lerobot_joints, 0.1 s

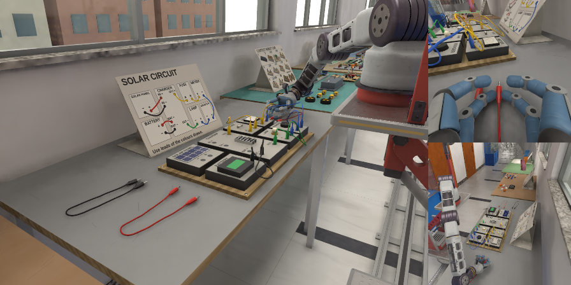R joints 55 98 33 47 100 -53, 664 -377 30, 26 88 -41, 96 -29 0, 22, tips 18 -20 130, 18 18 128, -18 10 144, -18 -13 145. Torso joints 561. Base. Camera 132 953 451, 50 -78 -37, -84 -54 -1
{"j1.pos": 55.2, "j2.pos": 97.6, "j3.pos": 32.8, "j4.pos": 46.6, "j5.pos": 99.8, "j6.pos": -52.9, "grip.pos": 18, "thumb_x.pos": 18.4, "thumb_y.pos": -19.8, "thumb_z.pos": 130.5, "index_x.pos": 18.4, "index_y.pos": 18.3, "index_z.pos": 128.1, "middle_x.pos": -18.4, "middle_y.pos": 9.8, "middle_z.pos": 144.3, "ring_x.pos": -18.4, "ring_y.pos": -13.5, "ring_z.pos": 145.3, "t1.pos": 560.7, "forward.pos": 0.0, "left.pos": 0.0, "turn_left.pos": 0.0}

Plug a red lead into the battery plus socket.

{"j1.pos": 55.1, "j2.pos": 95.8, "j3.pos": 34.4, "j4.pos": 45.9, "j5.pos": 99.9, "j6.pos": -52.8, "grip.pos": 18, "thumb_x.pos": 18.4, "thumb_y.pos": -20.5, "thumb_z.pos": 130.3, "index_x.pos": 18.4, "index_y.pos": 17.4, "index_z.pos": 127.9, "middle_x.pos": -18.4, "middle_y.pos": 3.0, "middle_z.pos": 141.8, "ring_x.pos": -19.4, "ring_y.pos": -5.5, "ring_z.pos": 142.3, "t1.pos": 560.7, "forward.pos": 0.0, "left.pos": 0.0, "turn_left.pos": 0.0}
